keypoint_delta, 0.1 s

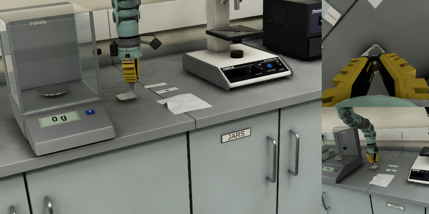R -113 422 1391, 1 100 -1, -15 -1 -99, 6. Camera 496, -2 35 94, 100 6 0

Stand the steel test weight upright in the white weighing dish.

R479500507495500496499500507
